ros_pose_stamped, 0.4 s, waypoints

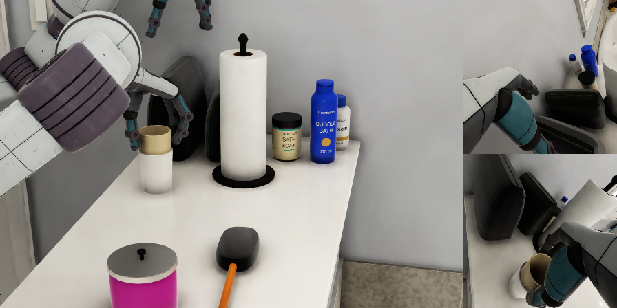R 679 -63 119, 0 0 -100, 100 0 0, 65, tips 21 13 154, 30 99 155, 5 98 155. L 842 121 299, 0 0 -100, -100 0 0, 119, tips 21 13 152, 30 -130 154, 6 -130 154. Camera 17 -1432 687, 49 79 -37, 85 -53 -1
right_pose: {position: {x: 0.6788, y: -0.0632, z: 0.1189}, orientation: {x: -0.707, y: -0.707, z: 0.000, w: 0.000}}
right_gripper: {position: 0.0655}
right_thumb: {thumb_x: 0.0213, thumb_y: 0.0126, thumb_z: 0.1536}
right_index: {index_x: 0.0301, index_y: 0.0992, index_z: 0.1548}
right_middle: {middle_x: 0.0054, middle_y: 0.0978, middle_z: 0.1546}
left_pose: {position: {x: 0.8418, y: 0.1206, z: 0.2987}, orientation: {x: 0.707, y: -0.707, z: 0.000, w: 0.000}}
left_gripper: {position: 0.1190}
left_thumb: {thumb_x: 0.0214, thumb_y: 0.0135, thumb_z: 0.1519}
left_index: {index_x: 0.0299, index_y: -0.1296, index_z: 0.1536}
left_middle: {middle_x: 0.0058, middle_y: -0.1301, middle_z: 0.1545}

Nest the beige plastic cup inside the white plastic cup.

right_pose: {position: {x: 0.6772, y: -0.0623, z: 0.1585}, orientation: {x: -0.707, y: -0.707, z: 0.000, w: 0.000}}
right_gripper: {position: 0.0972}
right_thumb: {thumb_x: 0.0212, thumb_y: -0.0030, thumb_z: 0.1536}
right_index: {index_x: 0.0302, index_y: 0.1168, index_z: 0.1548}
right_middle: {middle_x: 0.0054, middle_y: 0.1171, middle_z: 0.1546}
left_pose: {position: {x: 0.8418, y: 0.1202, z: 0.2985}, orientation: {x: 0.707, y: -0.707, z: 0.000, w: 0.000}}
